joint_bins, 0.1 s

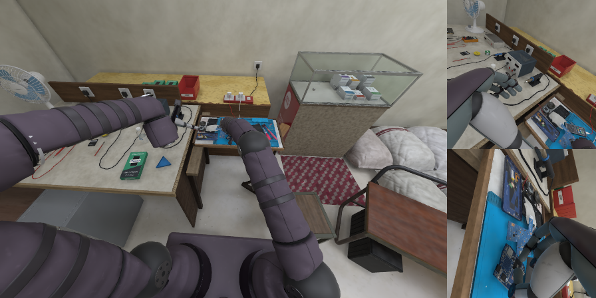R joints -31 72 -27 61 32 12 -72, 815 -1 28, 42 -28 -86, 55 83 -1, 3, tips 16 27 122, 17 54 123, 7 36 71, -9 34 63, -23 33 56. L joints -6 -8 3 124 98 -33 -36, 558 208 329, 67 -38 -64, -44 -89 7, 114, tips 15 24 137, 21 -109 141, 4 -109 141, -13 -110 136, -28 -111 118. Torso joints 430. Camera 51 6 752, 66 4 -75, 6 -100 0

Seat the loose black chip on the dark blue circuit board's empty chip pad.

131 127 133 128 127 128 123 1 128 128 128 128 128 128 128 128 128 128 128 128 128 128 128 128 128 128 128 128 128 128 255 128 128 128 128 128 128 128 128 128 128 128 128 128 128 128 128
